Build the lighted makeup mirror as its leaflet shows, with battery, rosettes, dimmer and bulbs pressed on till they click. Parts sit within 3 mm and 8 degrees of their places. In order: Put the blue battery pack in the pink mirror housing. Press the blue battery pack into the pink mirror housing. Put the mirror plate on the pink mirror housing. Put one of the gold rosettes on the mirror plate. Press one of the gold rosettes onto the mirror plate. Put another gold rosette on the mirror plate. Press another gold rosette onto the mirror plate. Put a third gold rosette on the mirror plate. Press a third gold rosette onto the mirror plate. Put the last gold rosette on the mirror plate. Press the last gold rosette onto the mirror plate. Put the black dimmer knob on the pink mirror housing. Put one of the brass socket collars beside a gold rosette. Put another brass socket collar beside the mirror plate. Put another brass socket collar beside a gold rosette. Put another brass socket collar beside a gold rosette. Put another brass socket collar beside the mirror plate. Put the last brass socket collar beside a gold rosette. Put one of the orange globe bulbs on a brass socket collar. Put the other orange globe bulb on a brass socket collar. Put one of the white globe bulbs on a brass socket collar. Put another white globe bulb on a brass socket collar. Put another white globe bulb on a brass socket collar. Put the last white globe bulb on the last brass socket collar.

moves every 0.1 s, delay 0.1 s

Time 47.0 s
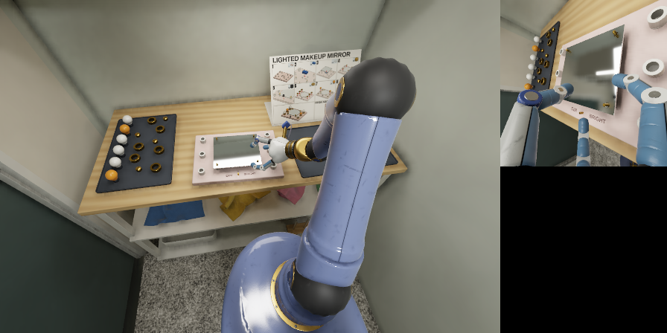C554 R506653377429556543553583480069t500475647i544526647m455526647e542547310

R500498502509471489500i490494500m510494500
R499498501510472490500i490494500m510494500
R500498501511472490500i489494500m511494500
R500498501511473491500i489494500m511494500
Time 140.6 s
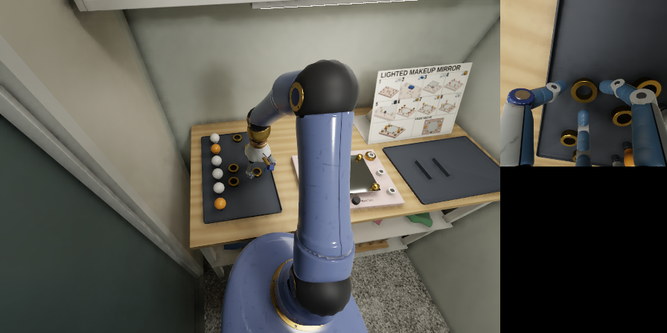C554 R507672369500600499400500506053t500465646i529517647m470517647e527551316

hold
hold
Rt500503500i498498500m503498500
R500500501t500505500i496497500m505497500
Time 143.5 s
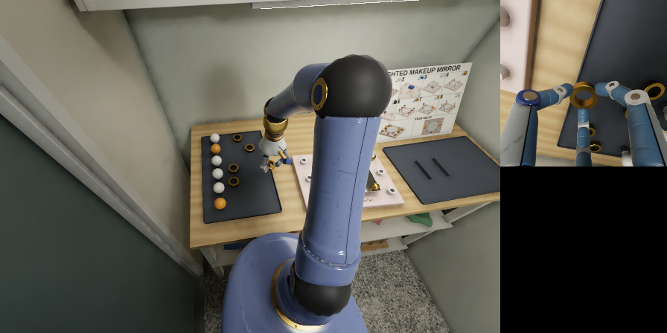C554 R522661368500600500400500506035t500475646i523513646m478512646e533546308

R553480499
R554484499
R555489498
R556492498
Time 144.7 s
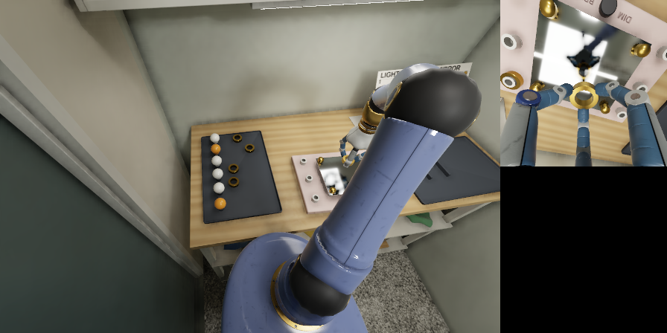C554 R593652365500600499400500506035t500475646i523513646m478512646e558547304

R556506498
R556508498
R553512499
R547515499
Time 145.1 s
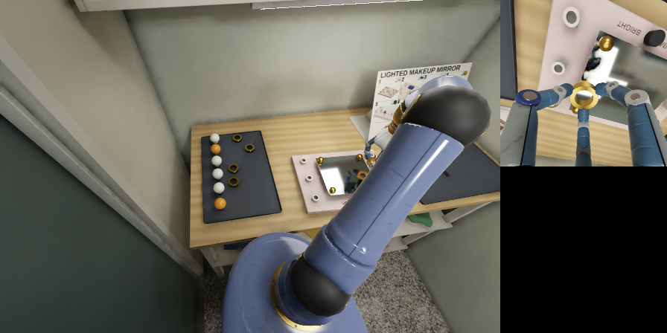C554 R617655364499600499400499506035t500475646i523513646m478512646e570555307

R530518499
R513519500
R503512500
hold
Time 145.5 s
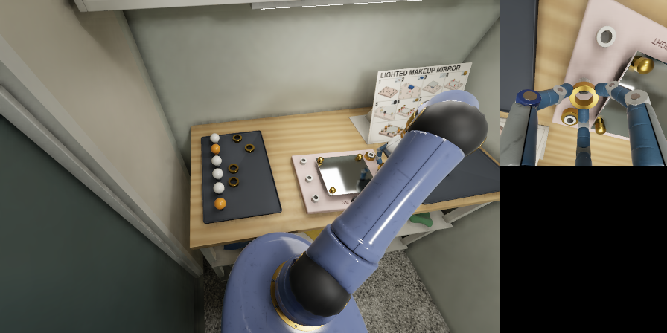C554 R627663364499600499400500506035t500475646i523513646m478512646e579564309

hold
hold
hold
R499504501t500514494i482489492m519490491
R498508501
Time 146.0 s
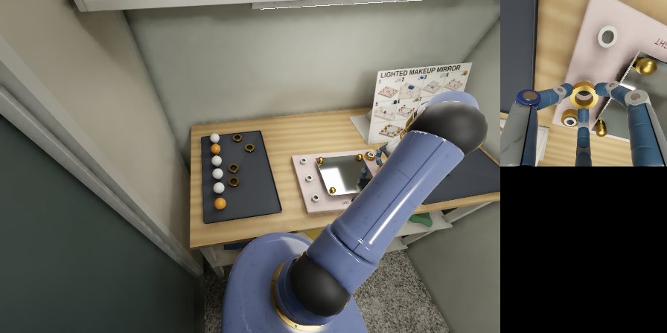C554 R628663364500600499400500506035t500475646i523513646m478512646e579564310

R498510500
R499509500
R500505500
hold
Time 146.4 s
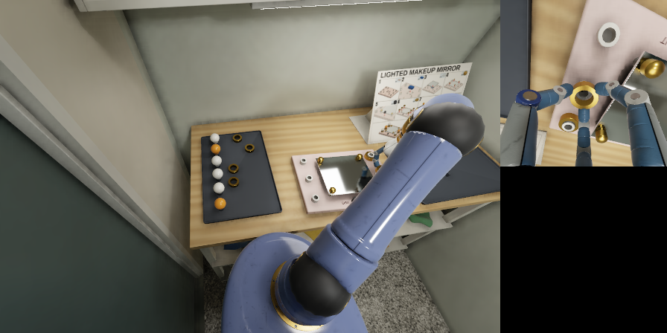C554 R627667364500600499400500506035t500475646i524513646m479513646e580565310

Rt500509497i487493495m512492495
hold
R500500500
R500504500
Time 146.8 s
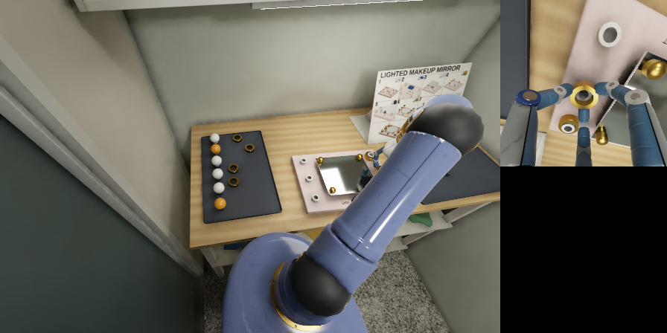C554 R627667364500600499400500506036t500474646i524513646m478513646e580565311

R500508500
R500509500
R500507500
hold
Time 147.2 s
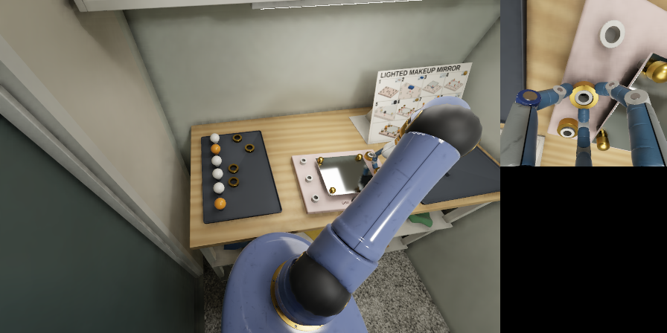C554 R627670364500600499400500506036t500474646i524513646m478513646e580567311

hold
Rt500508497i489495496m510493496
Rt500503499i496498499m503498499
Rt500499500i501500500m499500500
Rt500499500i501501500m499501500
Rt500498500i502501500m499501500
Rt500498500i502501500m498501500
Rt500494500i505503500m494503500
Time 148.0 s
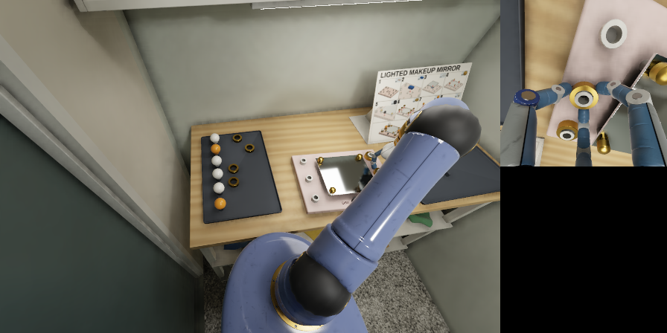C554 R627671364500600499400500506041t500472646i526514646m476514647e581567311

Ri504503500m494503500
Rt500496500
hold
R500498500
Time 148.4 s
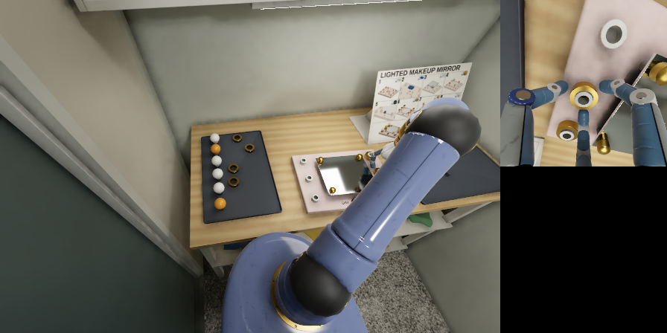C554 R627671364500600499400500506052t500466646i530517646m471517647e581567311

R500491500
R498483500
R488474500
R475470499500499500500
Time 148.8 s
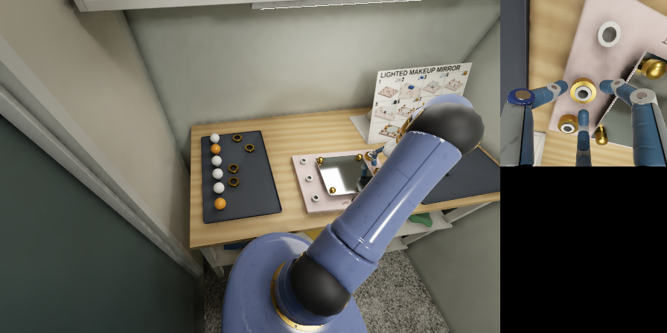C554 R626666364500600500400500506052t500466646i530517646m470517647e580565310

R461478497499498500500
R451488497499497500500
R447496497500497500500
R446499497500497501500
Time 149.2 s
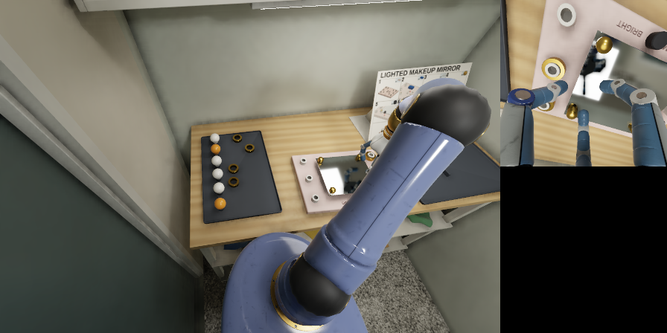C554 R609658363501600500400501503052t500466646i530517646m470517647e570555306

R447500497499497501500
R447501497499497501500
R446501497
R446501497500497501500
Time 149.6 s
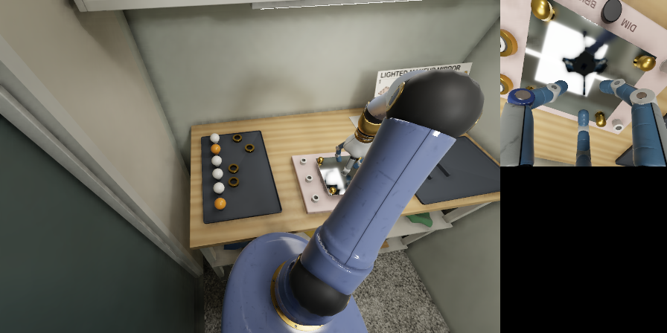C554 R586658362501600500400501499052t500466646i530517646m470517647e559548303

R446501497500496501500
R447500497499497501500
R447500497499497500500
R447501497500497500500
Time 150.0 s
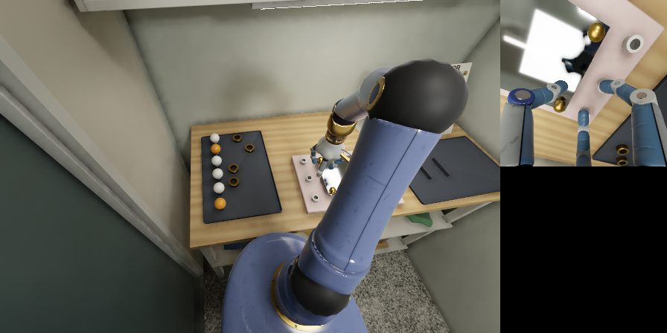C554 R563658361501600499400501495052t500466646i530517646m470517647e550543301

R447501497500497501500
R446500497500497501500
R446500497499497501500
R446501497499497501500
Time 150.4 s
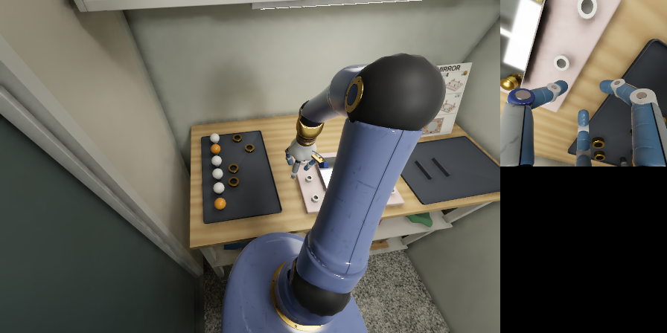C554 R540659360501600500400501490052t500466646i530517646m470517647e541541300

R446501497500497501500
R447501497500497501500
R447500497500497501500
R447501497500497501500
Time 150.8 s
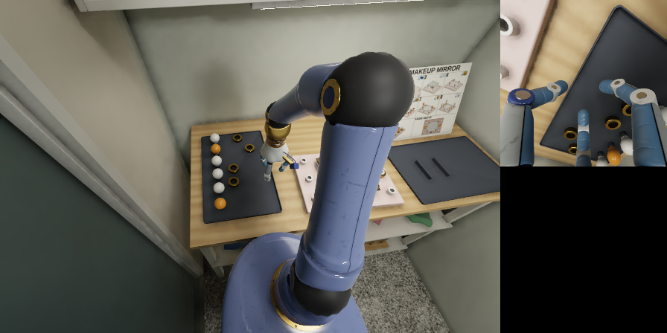C554 R517659359501600499401500486052t500466646i530517646m470517647e534541301

R446501497500497500500
R447502497500497500500
R450505497500498501500
R456509497500498501500
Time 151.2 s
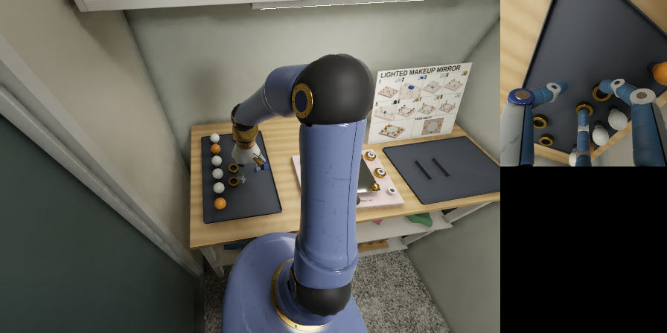C554 R495660358501600499402501482052t500466646i530517646m470517647e525543304

R471514498
R488516500
R498511500
hold
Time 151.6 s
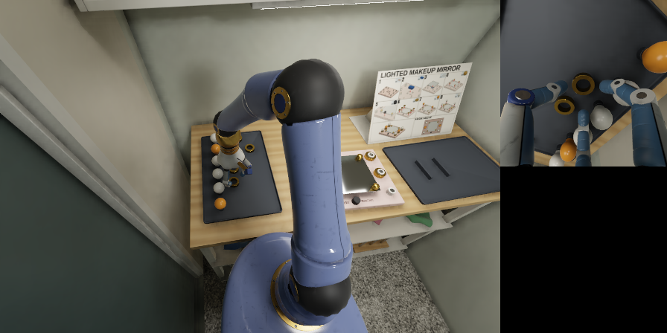C554 R484666358501600499402501480052t500466646i530517646m470517647e519547309

hold
hold
R501508500
R502516500
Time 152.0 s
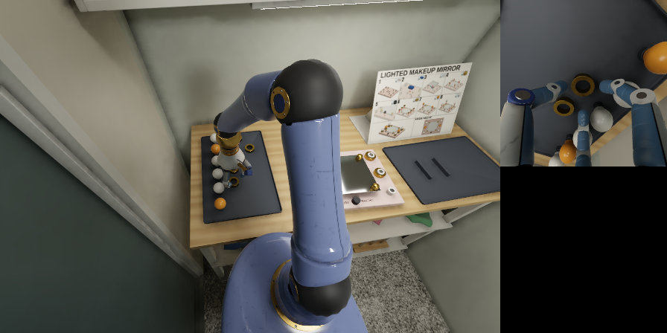C554 R484666358500600499402500480052t500466646i530517646m470517647e519548310

R501520500
R500517500
R500511500
hold
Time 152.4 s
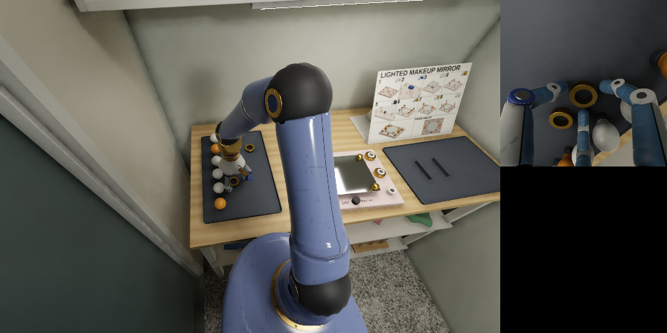C554 R485674357500600499402500480052t500466646i530517646m470517647e518551314

hold
hold
Rt500504500i496498500m505497500
hold
Rt500504500i496498500m505497500
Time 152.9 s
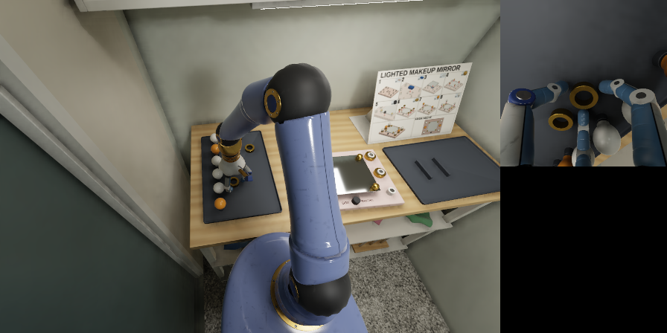C554 R485675358500600499402500480048t500468646i528516646m472516647e517551314

Rt500504500i496498500m505497500
Rt500504500i496498500m505497500
Rt500504500i496498500m505497500
Rt500499500i499500500m502499499
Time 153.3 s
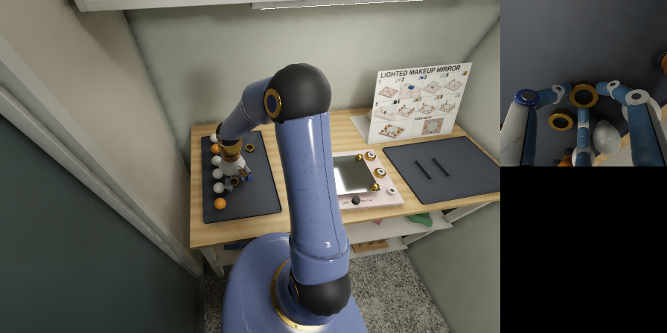C554 R485675358500600499402500480039t500472646i524514647m477513647e517551314

Rt500505498i493496497m508495496
Rt500511495i485492493m515491492
Rt500516494i480489491m520489490
Ri481489491m519490491
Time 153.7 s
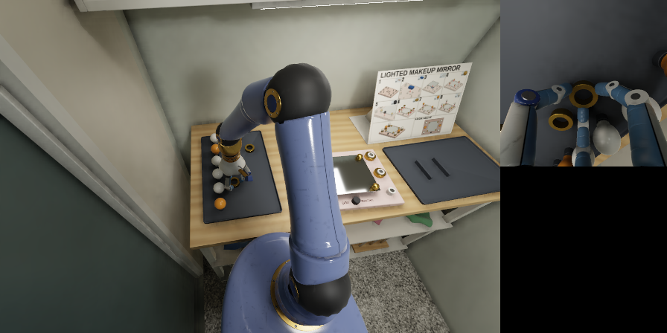C554 R485675358500600499402500480035t500474646i523513646m478511646e517551314

hold
R500497500i482489492
R500492500
R500487500
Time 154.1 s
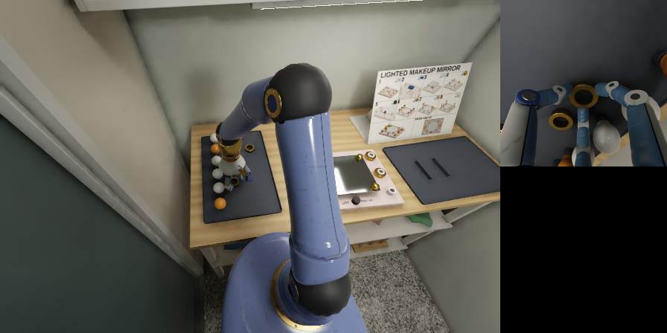C554 R485674357500600499402500480035t500474646i523513646m479512646e517551314

R500484500
R500486500
R500492500
hold
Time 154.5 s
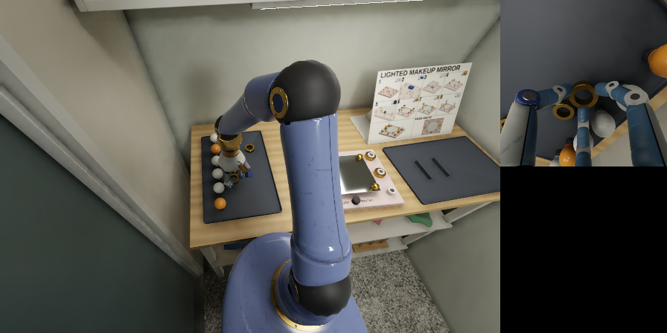C554 R485668358500600500402500480035t500474646i523513646m479512646e519548311

hold
R509497499500501500500
R519492498500503500500
R533486497500504500500
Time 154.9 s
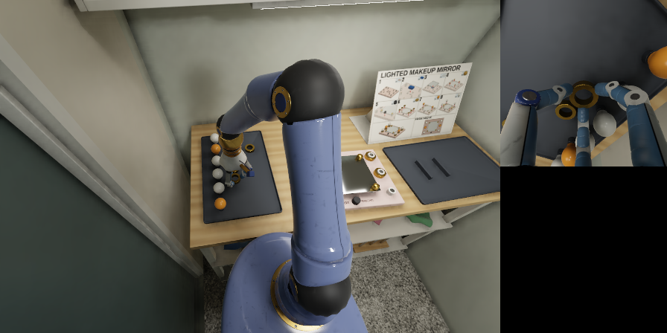C554 R487667357500600500402500481035t500474646i523513646m479512646e520548310

R543483496500504500500
R550480496500505500500
R552480495500505500500
R553481495499505500500
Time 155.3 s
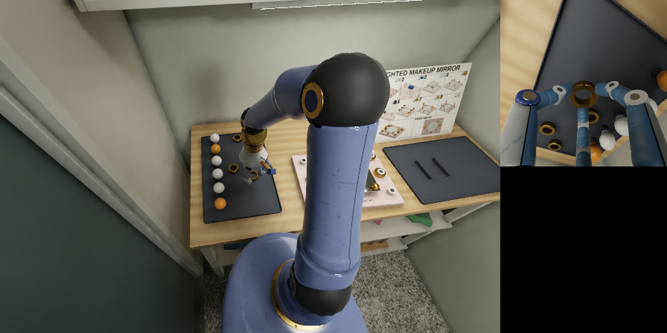C554 R505660356500600500401500488035t500474646i523513646m479512646e528542302

R554483495499506499500
R554486495499506499500
R554490495500506499500
R556494496500506499500
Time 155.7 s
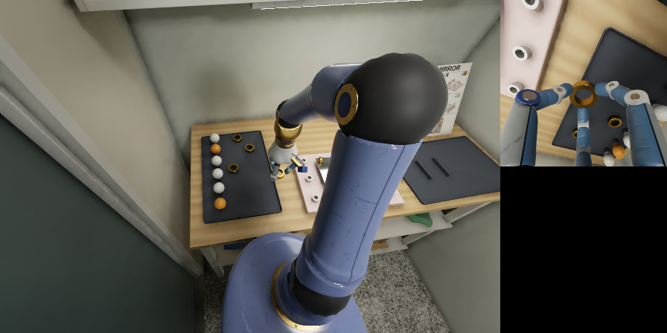C554 R529653353499600499400499497035t500474646i523513646m479512646e535538292

R557497495500506499500
R556498495500507499500
R556499495500507499500
R557500495499506499500
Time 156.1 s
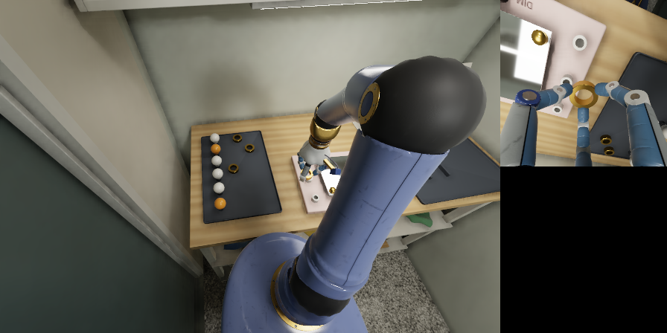C554 R552652351500600500400500506035t500474646i523513646m479512646e540537289

R557500495499506499500
R556500495500506499500
R556501495500506499500
R557502495500506499500i482488491m519491492
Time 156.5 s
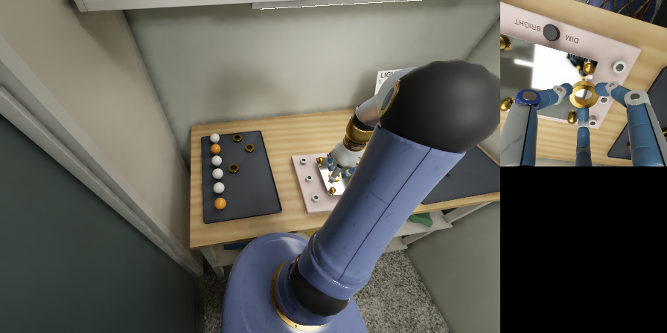C554 R577652348500600499401500515035t500474646i523513646m479512646e547538291

R557503496500506499500
R557504495500506499500
R556505495500506499500
R555506495500505499500t500513495i483490492m516491492
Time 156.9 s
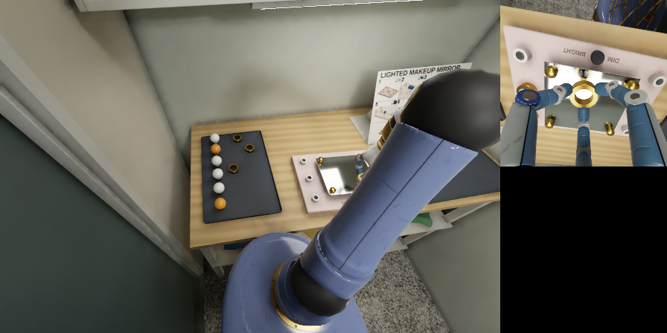C554 R601653346500600499403500524035t500474646i523513646m479512646e557543295

R555508495501505499500t500514494i481489491m518490491e526517511
R554511495501505499500
R547514496500504499500
R530517498
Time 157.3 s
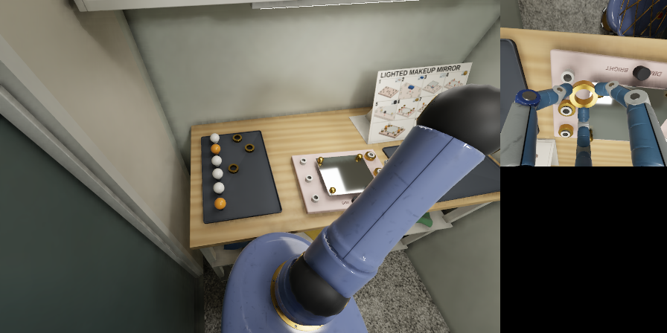C554 R624657343500600499405500531035t500474646i523513646m479512646e569550299

R513518500500501499500
R503512500
hold
hold
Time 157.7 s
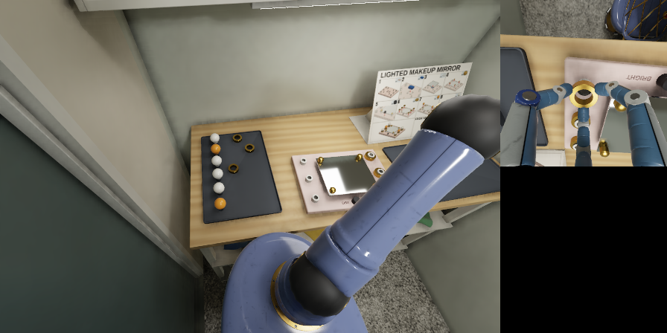C554 R629663343500600498405500532035t500474646i523513646m479512646e576556302

hold
R498503501
R498506501
R499508501
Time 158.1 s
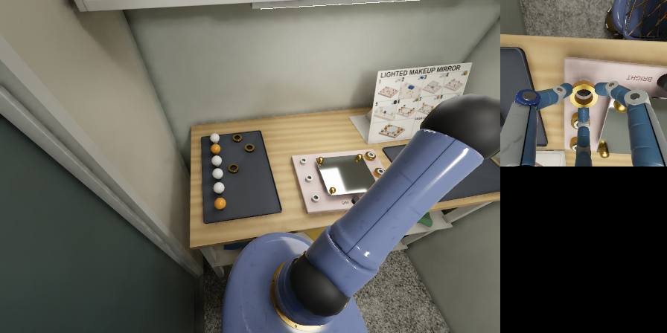C554 R629664343500600499405501532035t500474646i523513646m479512646e576556302

R500508500
R500505500
hold
hold
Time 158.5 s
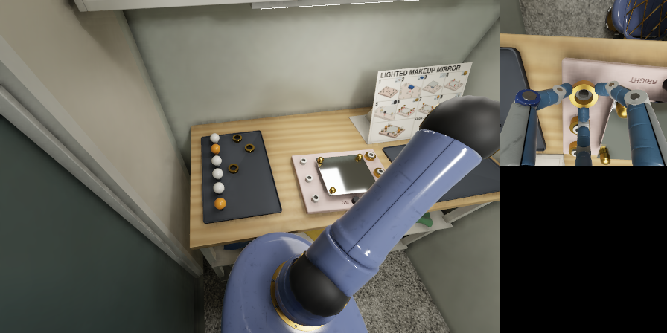C554 R629667343500600499405501532035t500474646i523513646m479512646e577557303

R500504500
R500509500
R500509501
R500506501
R500503500
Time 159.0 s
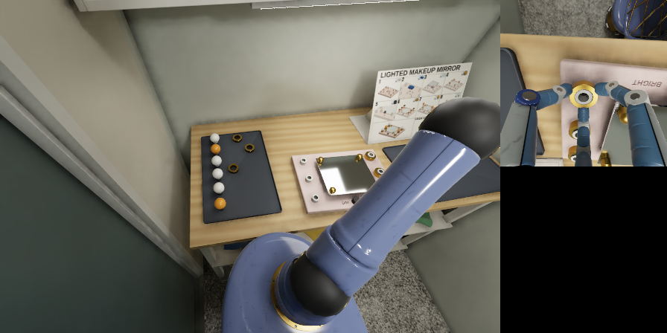C554 R629670343500600499405501532035t500474646i523513646m479512646e577558304

Rt500512496i484491493m515491493
Rt500513495i482490491m517490492
Rt500514494m518490491
Rt500511496i486492494m513492494
Rt500504499i495497499m505497499
Rt500499500i501500500m499500500
Rt500499500i501501500m499501500
Rt500498500i501501500m499501500
Rt500498500i502501500m498501500
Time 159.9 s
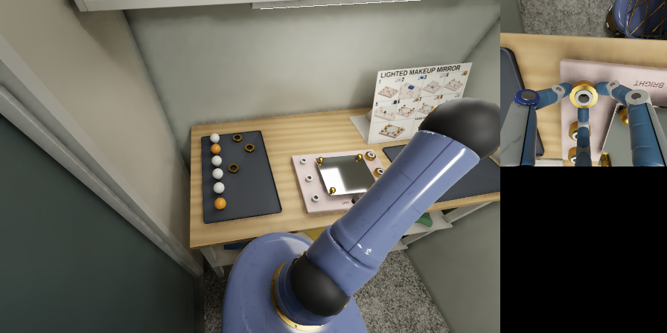C554 R629670343500600499405501532039t500472646i525514646m477513647e578558304

Rt500494500i505503500m494504500
Rm493504500
Ri503502500
hold
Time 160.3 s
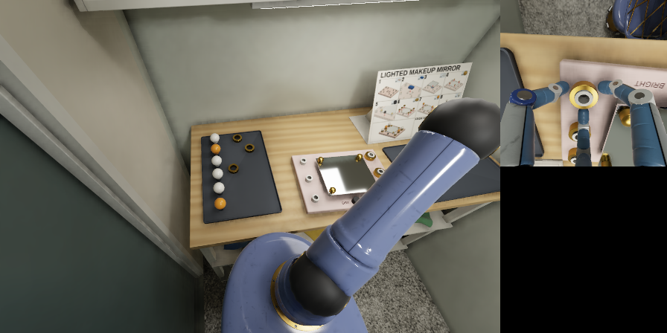C554 R629671343500600499405501532049t500467646i529516646m473516647e578558304

R500498500
R499490500
R497481500
R487472503501498500500
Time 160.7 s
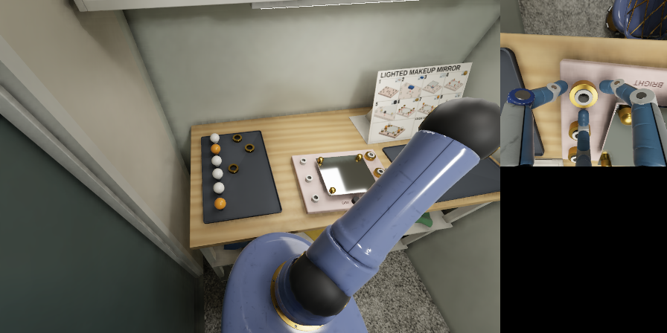C554 R629669343500600499405501532052t500466646i530517647m470517647e577558303

R474468505500497500500
R460473508500496500500
R451482510500496501500
R447489511500495501500
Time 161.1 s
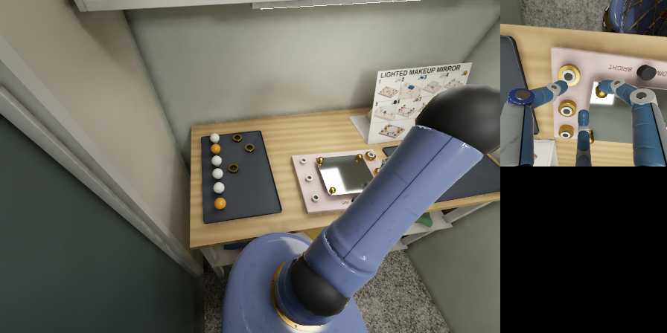C554 R619657346501600500404501528053t500466646i530517647m470517647e568550299

R445492511499495501500
R444494511499494501500
R445495511500494501500
R446497511500494501500
